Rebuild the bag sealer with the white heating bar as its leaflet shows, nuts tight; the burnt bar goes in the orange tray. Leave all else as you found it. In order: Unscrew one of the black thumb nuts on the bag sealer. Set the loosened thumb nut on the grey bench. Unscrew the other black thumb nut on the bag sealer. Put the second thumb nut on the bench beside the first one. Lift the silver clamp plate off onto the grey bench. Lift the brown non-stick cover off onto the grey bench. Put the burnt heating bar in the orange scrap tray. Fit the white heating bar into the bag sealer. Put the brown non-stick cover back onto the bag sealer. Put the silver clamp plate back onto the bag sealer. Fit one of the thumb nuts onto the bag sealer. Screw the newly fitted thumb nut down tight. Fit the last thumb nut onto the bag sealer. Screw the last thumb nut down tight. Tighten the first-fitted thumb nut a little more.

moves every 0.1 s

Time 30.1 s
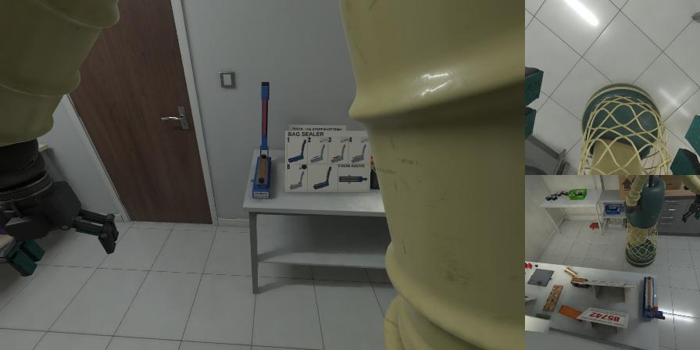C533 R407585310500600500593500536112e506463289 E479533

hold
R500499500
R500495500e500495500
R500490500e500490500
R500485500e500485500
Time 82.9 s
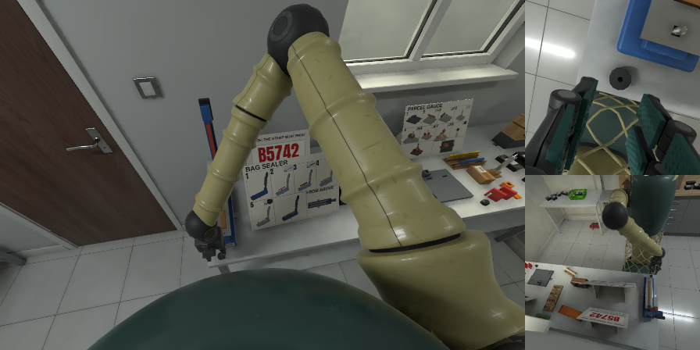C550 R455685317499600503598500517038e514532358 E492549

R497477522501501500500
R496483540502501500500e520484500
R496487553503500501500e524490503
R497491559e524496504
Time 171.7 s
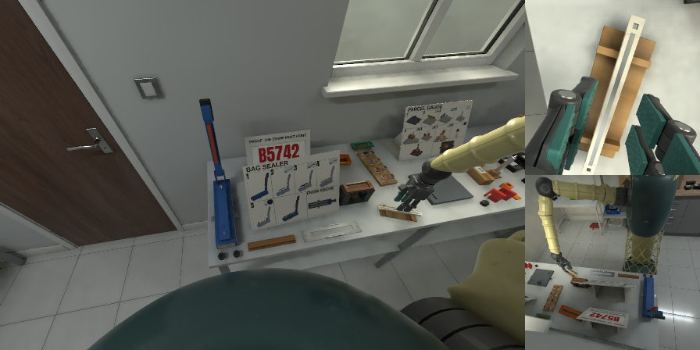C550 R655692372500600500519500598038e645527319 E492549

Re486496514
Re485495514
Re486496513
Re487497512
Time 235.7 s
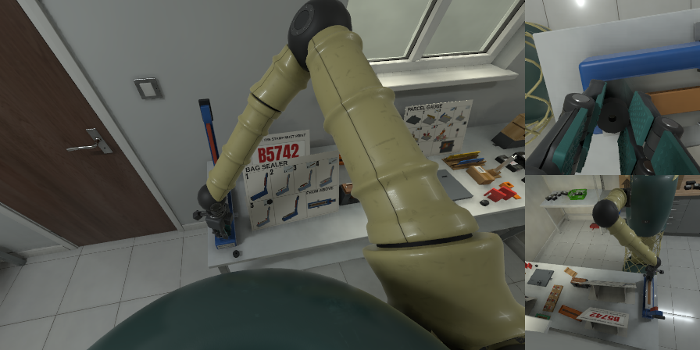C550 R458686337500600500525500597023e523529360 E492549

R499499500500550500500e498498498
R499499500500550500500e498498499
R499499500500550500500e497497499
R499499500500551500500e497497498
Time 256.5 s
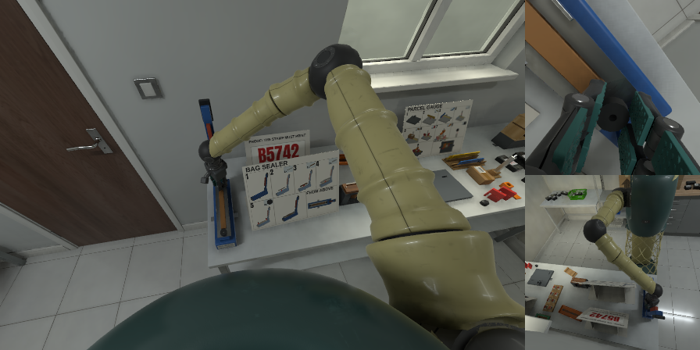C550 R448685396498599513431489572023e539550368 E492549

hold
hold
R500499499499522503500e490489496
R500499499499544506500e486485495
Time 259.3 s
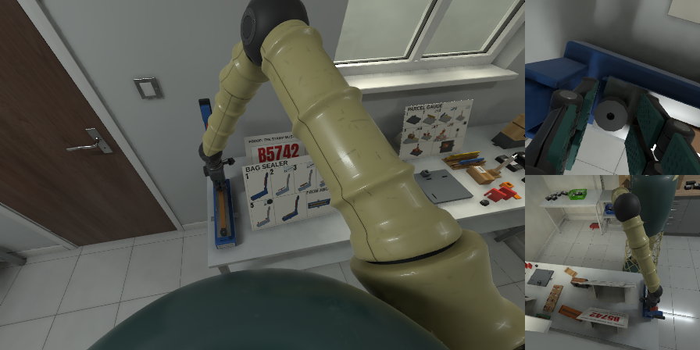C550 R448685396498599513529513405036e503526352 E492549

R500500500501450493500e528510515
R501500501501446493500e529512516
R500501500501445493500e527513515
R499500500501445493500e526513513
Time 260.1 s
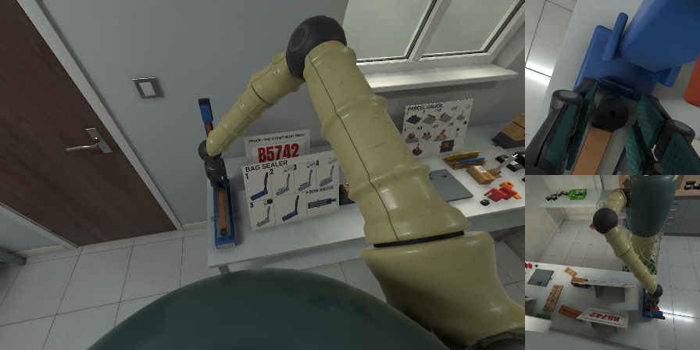C550 R448684396498599513593497537036e524537363 E492549

R499500500501448494500e516511507
R499501499501448494500e514512506
R500500500502448493500e513511505
R500500499502448493500e512511505
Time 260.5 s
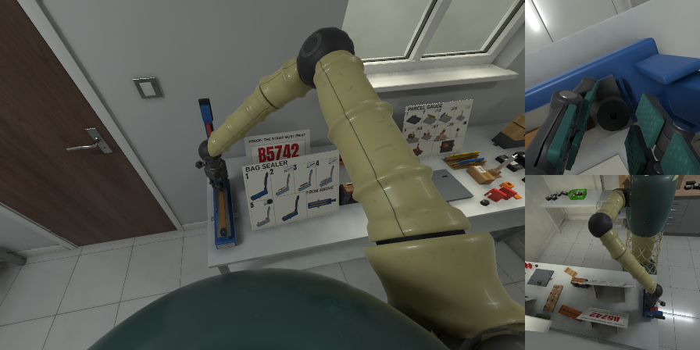C550 R448684396497599513548490587036e531542365 E492549

R500499499501448493500e511509504
R500500500501448493500e509508503
R499501499501448493500e512513504
R500500500501449494500e515515505
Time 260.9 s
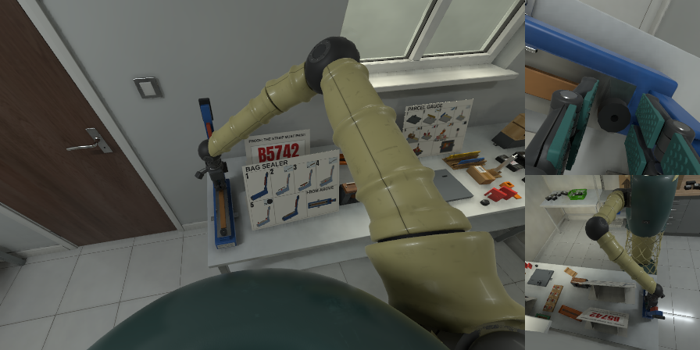C550 R448684396498599513462487592036e536546367 E492549

R500500501501453494500e512511504
R500500500501469496500e505505502
hold
hold
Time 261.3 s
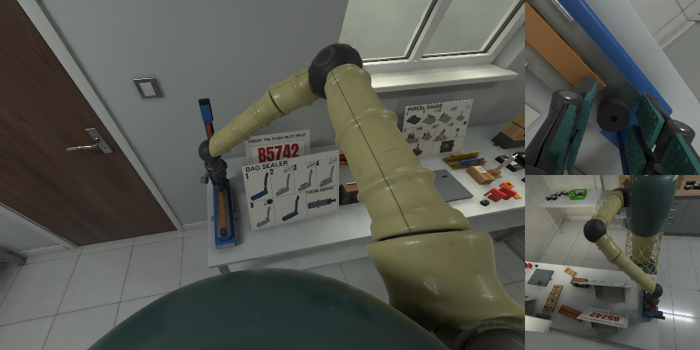C550 R448685396498599513431489572036e539549368 E492549

R500499500500500500484
hold
hold
hold
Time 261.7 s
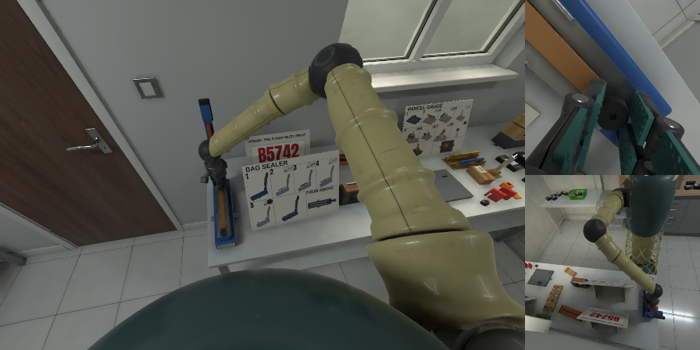C550 R448684396498599513431489571024e539549368 E492549

R500500499500500500494
hold
hold
R500500499500522503500e490490497
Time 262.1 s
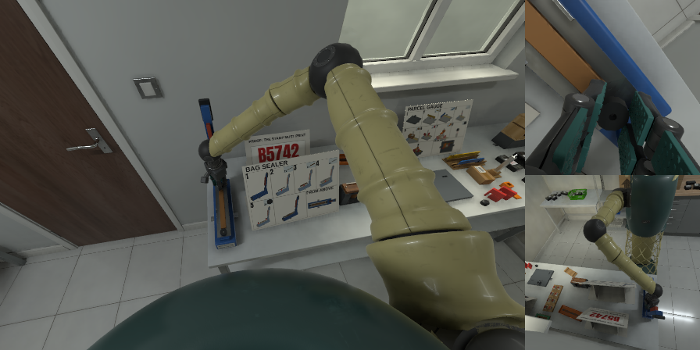C550 R448684396498599513434489574023e538549368 E492549

R500500499499544506500e487486496
R500500499499552507500e489489496
R500500499499553507500e490491496
R500500499499553507500e490491496
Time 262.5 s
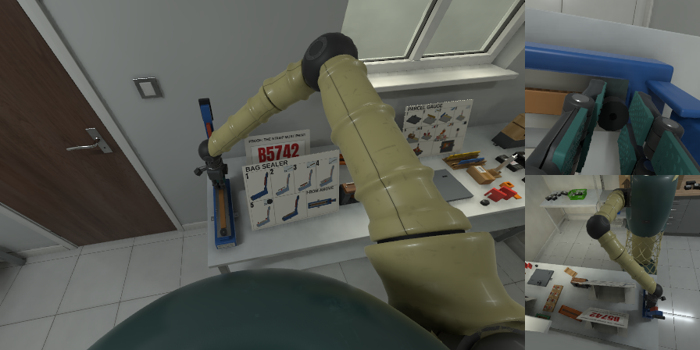C550 R448684396497599513506487599023e533544366 E492549

R500500500499552507500e490491496
R500500500499552507500e488490496
R500500500498552507500e487489495
R500500500498552507500e486489494
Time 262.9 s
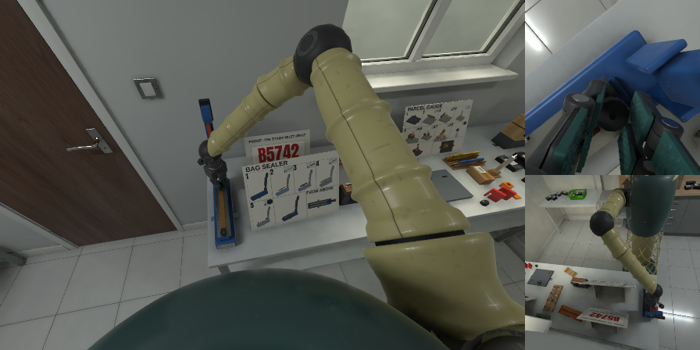C550 R448684396497599513575494566023e529540365 E492549

R500500500499552507500e485489494
R500500500499553507500e484488493
R500499499499553507500e481487492
R500499499499554507500e479486490
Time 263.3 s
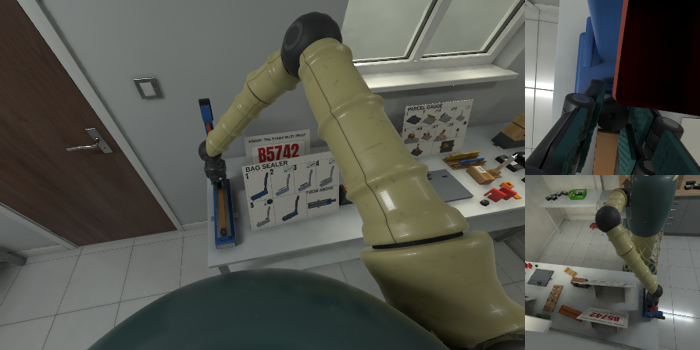C550 R448685396498599513600503492023e521535361 E492549

R500499499499555508500e477486489
R500499499499555508500
R500499499499555508500
R500499499499553507500e473487485
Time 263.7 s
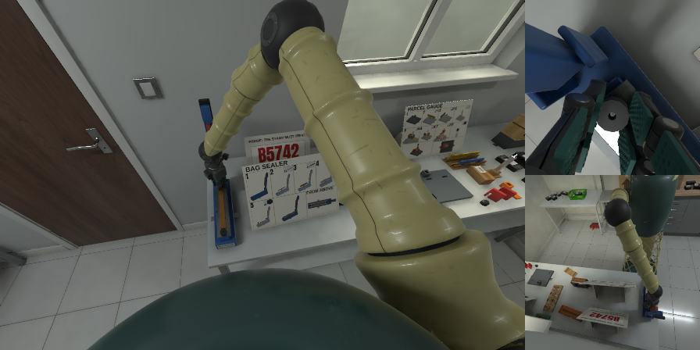C550 R448685396498599513568511428023e511529356 E492549

R500499499499551507500e470487483
R500499500500542506500e472489484
R500499500500523503500e483494490
R500499500500507500515e494497495
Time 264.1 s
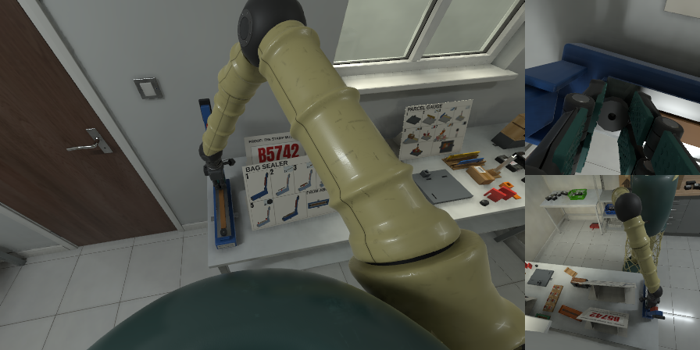C550 R448685396498599513515513402023e502526351 E492549

R500499500501501500513e498498498
Re500498499
hold
R500500499500491499500
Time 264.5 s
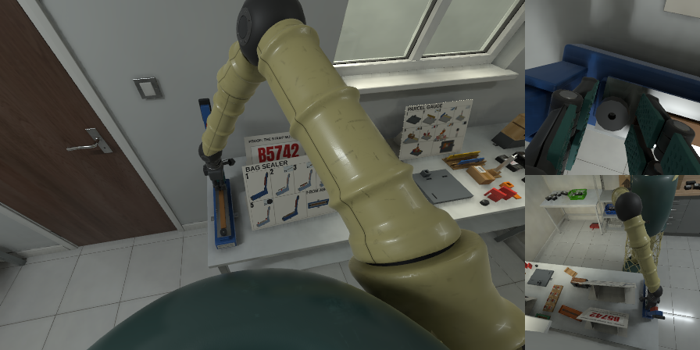C550 R448684396498599514517514402036e501525351 E492549

R500500500500470496500
R500500500501453494500
R500500500501446493500e527511515
R500500499501445493500e529513516
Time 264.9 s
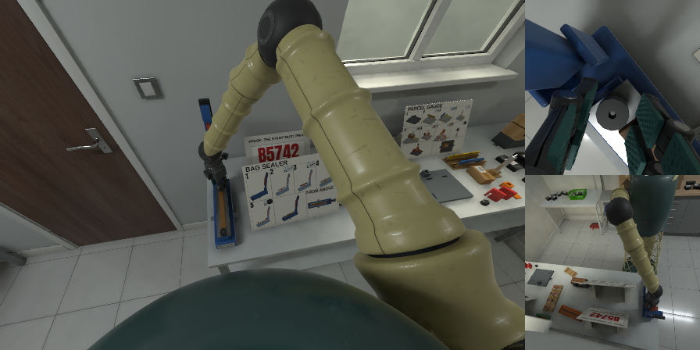C550 R448684396498599513577510436036e509528356 E492549

R500501500502446493500e528514515
R500500500502446493500e526514513
R500500500501446493500e523515511
R500500500501446493500e521514510
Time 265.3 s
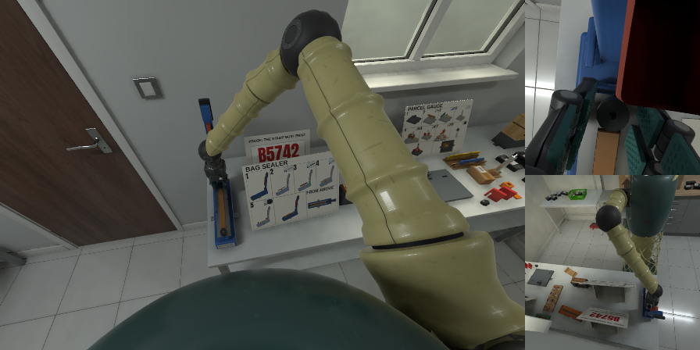C550 R448684396497599513599501513036e521534361 E492549

R500500500501447493500e519514509
R500500500502448493500e517512507
R500501499502448493500e515512507
R500500499501448493500e513511506
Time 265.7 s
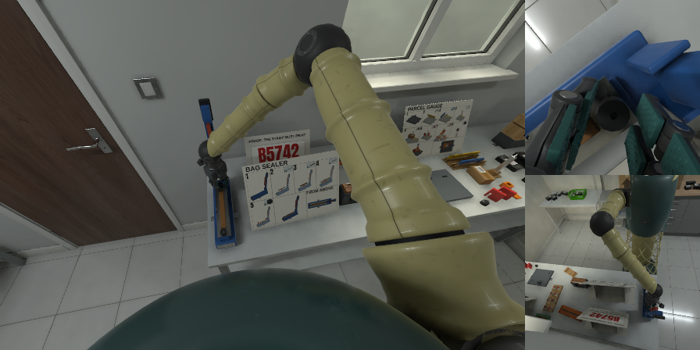C550 R448685396498599513559491580036e528540365 E492549

R500499500501449493500e513510505
R500501500501449493500e512510504
R500499500501448493500e511509504
R500500499501448494500e510509503
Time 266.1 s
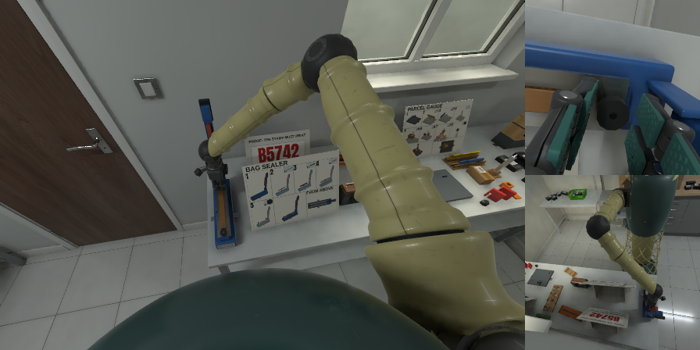C550 R448685396498599513485487598036e533545367 E492549

R500500499501448494500e509508503
R500500500502449493500e508508503
R499499501501465495500e504504502
hold
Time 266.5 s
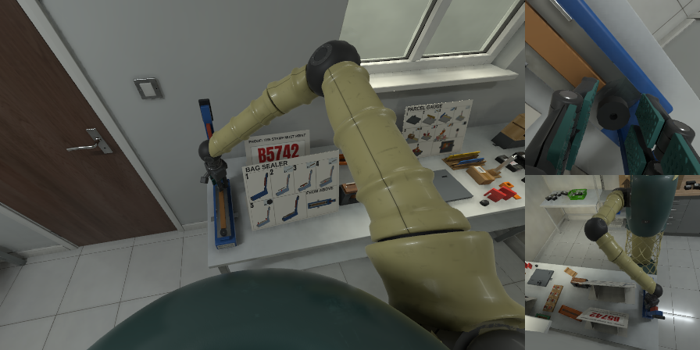C550 R448685396498599513431489572036e537548368 E492549

R499500499500498500500
R500500499500500500484
hold
R500500500
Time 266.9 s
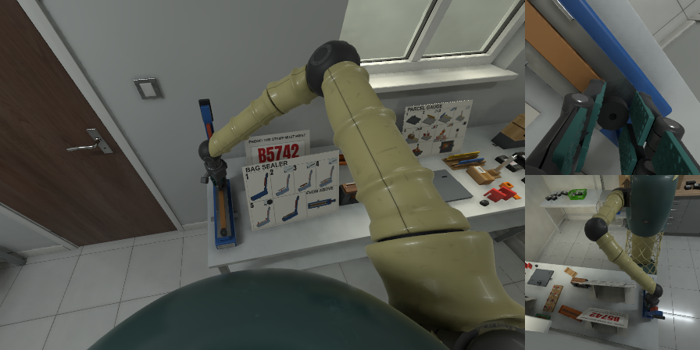C550 R448685396498599513431489572024e536548368 E492549

R500500499500500500494
hold
hold
R500500499500522503500e490490496
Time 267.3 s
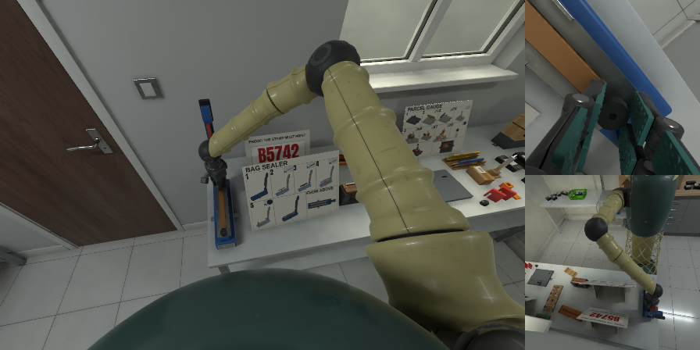C550 R448685396498599513434489574023e536548368 E492549

R501500499499544506500
R501500499499552507500
R501500499499552507500e489489496
R501500499499552507500e489491496
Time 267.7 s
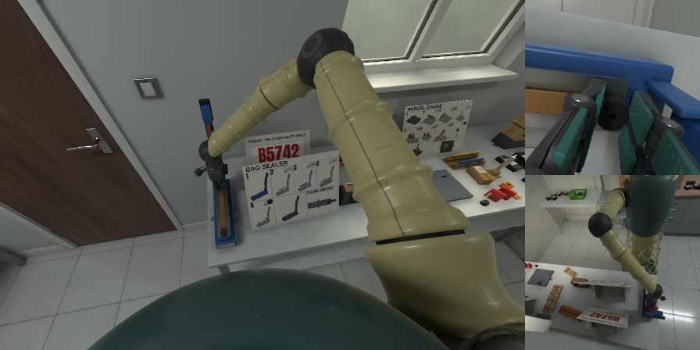C550 R448685396497599513505487599023e531542366 E492549

R500500499498553507500e488490495
R500500499498553507500e485489494
R500500499499553506500e484489493
R500500499499554507500
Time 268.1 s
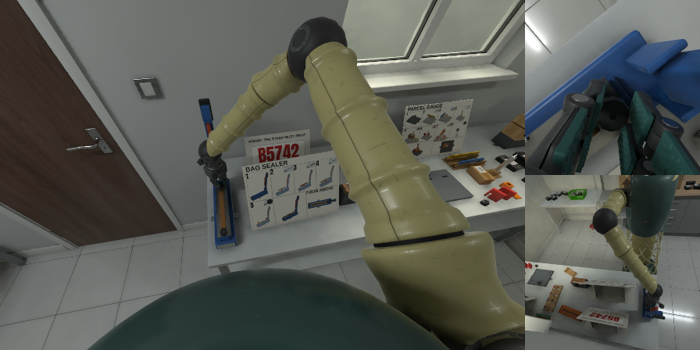C550 R448684396497599513568492573023e525537363 E492549

R501500499498554507500
R501500499498554507500e480487491
R501500499499554507500e478488490
R500500499499555507500
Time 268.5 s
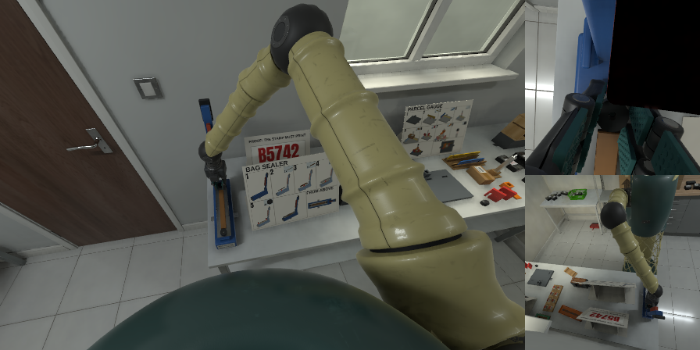C550 R448685396498599514599504490023e515532359 E492549

R500499499498555508500
R500499499499555508500e475487486
R501499499499555507500
R500499499499555507500
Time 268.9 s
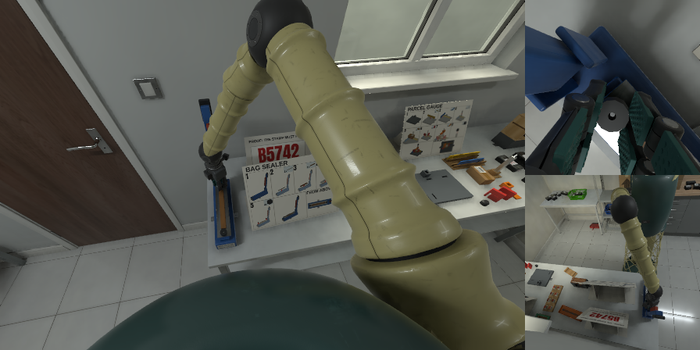C550 R448685396498599512559511420023e505527353 E492549

R500499499499555507500
R500498499500540505500e478493486
R500498499501518502515
R500498499501504501512
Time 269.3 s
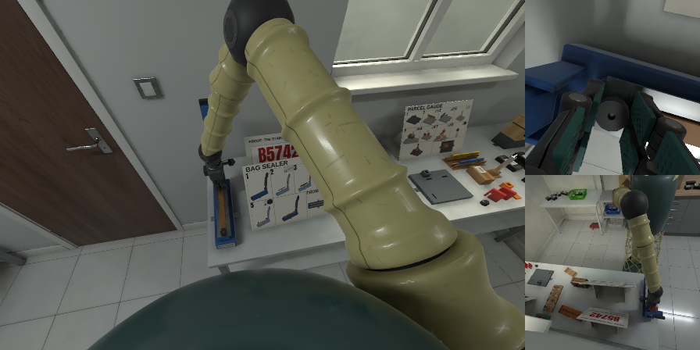C550 R448685396498599513515513402035e496524348 E492549

hold
R500500500500500500500
hold
hold
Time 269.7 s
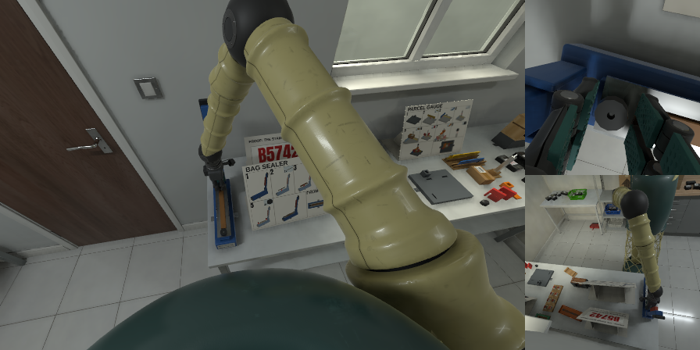C550 R448685396498599513515513402035e496524348 E492549

R500500500
R500501500500485498500
R500501500501463495500
R501501500501450494500e526507516
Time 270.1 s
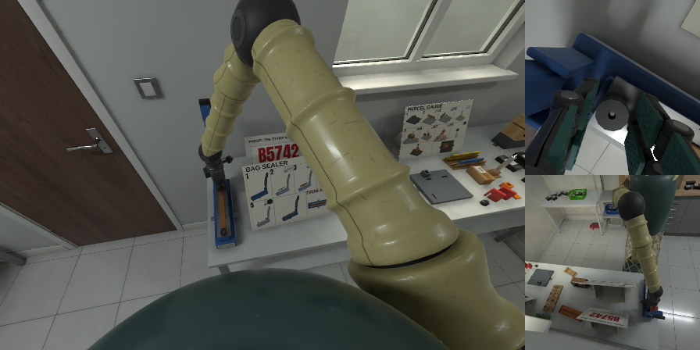C550 R448685396498599513549513414035e499525350 E492549

R501500500501446493500e531510518
R500500500501445493500e530511517
R500500500501446493500e528513515
R500500500502446493500e527513514
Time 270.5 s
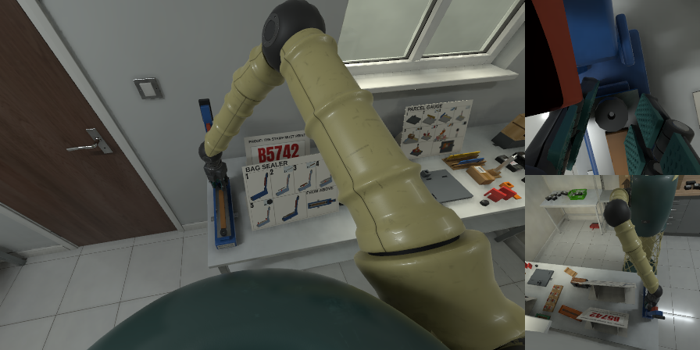C550 R448685396498599513597505478035e511530357 E492549

R500500499502446493500e526514513
R500500500501445493500
R500500500501446493500
R499500500501446493500e520513509
